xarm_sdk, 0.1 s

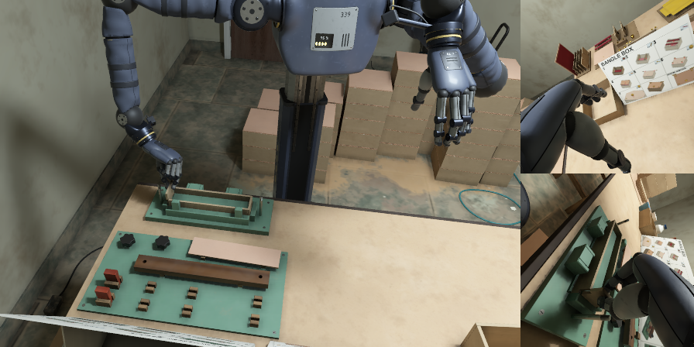R 274 -474 78, 42 -5 -91, 29 95 8, 0, tips 15 40 124, 16 56 125, 7 45 63, -10 43 56, -22 41 51. L 576 61 463, 0 0 -100, -100 0 0, 96, tips 15 12 123, 21 -106 124, 4 -106 125, -13 -107 122, -28 -104 102. Base. Camera 1207 -367 902, -75 13 -65, 14 99 3
right.set_servo_cartesian([273.8, -473.7, 77.6, 174.9, 24.5, 161.1])
right.set_gripper_position(0)
right.move_thumb(15.4, 40.3, 124.2)
right.move_index(16.2, 56.0, 125.2)
right.move_middle(6.7, 45.4, 63.2)
right.move_ring(-10.4, 42.6, 55.8)
right.move_little(-21.6, 41.4, 51.0)
left.set_servo_cartesian([575.8, 61.3, 463.4, 179.9, 0.0, -90.0])
left.set_gripper_position(850)
left.move_thumb(15.1, 12.0, 123.1)
left.move_index(21.1, -105.7, 124.2)
left.move_middle(4.0, -106.2, 125.3)
left.move_ring(-12.5, -106.9, 121.5)
left.move_little(-28.2, -104.4, 102.2)
base.move(0.0, 0.0, 0.0)

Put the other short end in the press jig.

right.set_servo_cartesian([273.8, -473.7, 75.8, 174.9, 24.5, 161.1])
right.move_thumb(17.0, 48.7, 121.3)
right.move_index(18.0, 47.2, 122.3)
right.move_middle(6.7, 44.8, 63.3)
right.move_ring(-10.6, 42.9, 55.4)
right.move_little(-20.9, 40.6, 51.6)
left.set_servo_cartesian([575.8, 61.4, 463.4, 179.9, 0.0, -90.0])
